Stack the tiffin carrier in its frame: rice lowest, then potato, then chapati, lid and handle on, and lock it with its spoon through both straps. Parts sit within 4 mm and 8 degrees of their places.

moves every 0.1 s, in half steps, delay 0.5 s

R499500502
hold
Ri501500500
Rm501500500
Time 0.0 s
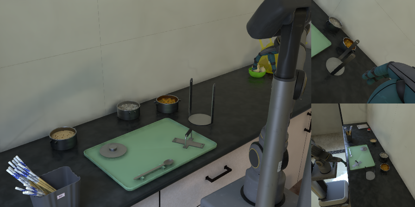C525 R608619595500600500441499581080t513490603i520589604m505589605e599595506

Ri502500500m502500500
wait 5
R499496502
R499484502e500484500
R499468502e500468500
R499452502e500454500
R499442502e499452504
R499442502e499452504
R499448502e499452502
R499454502e500452500
R499454502e500452500
R499452502e500452500
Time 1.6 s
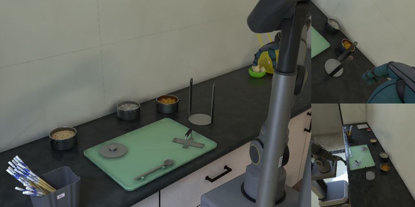C525 R608613595500600501441499581080t513490603i520589604m505589605e599590506

R499452502e500452500
R499452502e500452500
R499458502e501452498
R499468502e502454494
hold
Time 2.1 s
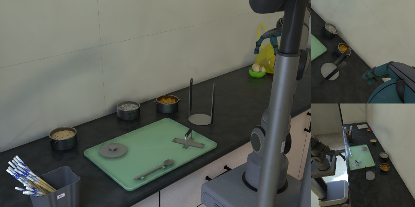C525 R608601595500600500441500581080t513490603i520589604m505589605e599579506

hold
hold
R499498502
hold
hold
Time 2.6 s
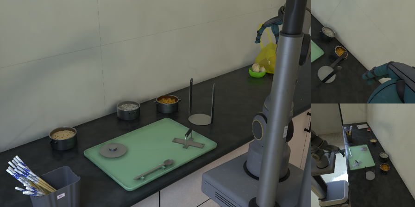C525 R608590595500600500441500581080t513490603i520589604m505589605e599568506

B504501502
B517503508
B532505515
B541507520
B542507521
B533505516
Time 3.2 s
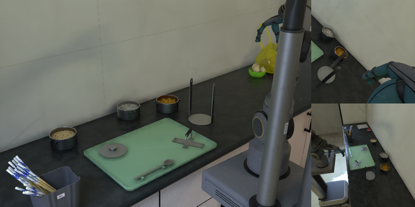C525 R608590595500600501441499581080t513490603i520589604m505589605e599567506

B517503509
hold
hold
hold
hold
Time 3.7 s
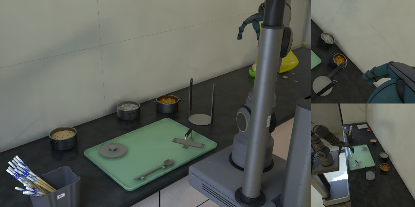C525 R590590607500600500436500577080t513490603i520589604m505589605e587567517

hold
hold
R475518511499502502500t500501500i500496501m500498500
R447538520499504502500t500504501i500492501m500495500
R416558531499506502500t500505501m500495500
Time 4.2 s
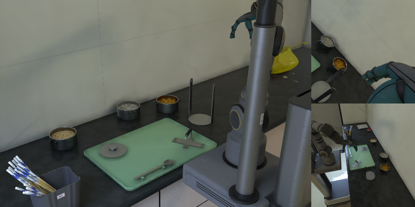C525 R586590609500600501435499576080t513490603i520589604m505589605e583567519

R401570535498508504500t500507501i500496500m500495500
R394580543498508504500m500495500
R391582548498508504500t500510501i500496500
R389582547498510504500t500501500i500499500m500498500
R386582546499510506500t500507501i500496501m500496500
